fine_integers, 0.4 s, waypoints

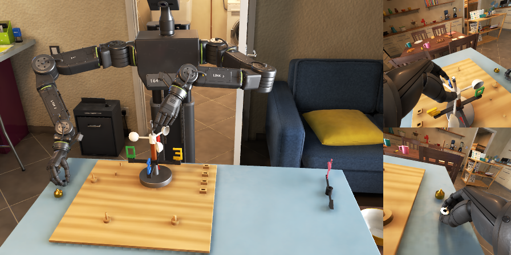R 514 -387 16, 37 34 -87, 82 -56 13, 14, tips 13 27 104, 19 53 105, 5 53 105, -8 36 47, -18 35 43. L 513 -36 238, -2 -50 -87, -99 12 -5, 21, tips 12 -16 105, 12 -62 105, 5 -37 62, -8 -34 56, -18 -33 50. Base. Camera 1603 70 797, -88 1 -47, 3 100 -2
51412,-38669,1560,-25643,-14031,-7555,1366,1276,2659,10429,1945,5311,10492,508,5258,10531,-828,3620,4719,-1838,3508,4315,51273,-3558,23757,17952,-20577,5297,2096,1215,-1602,10472,1243,-6244,10521,548,-3671,6200,-815,-3354,5576,-1759,-3331,4955,0,0,0

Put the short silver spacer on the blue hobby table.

51429,-38685,1479,-25641,-14028,-7547,78,1276,2859,10429,1945,5211,10492,508,5158,10531,-837,3559,4746,-1812,3510,4318,51193,-3934,22182,17959,-20587,5313,2168,1220,-1526,10472,1235,-6316,10519,547,-3676,6214,-799,-3438,5511,-1739,-3333,4963,-5,-6,-6
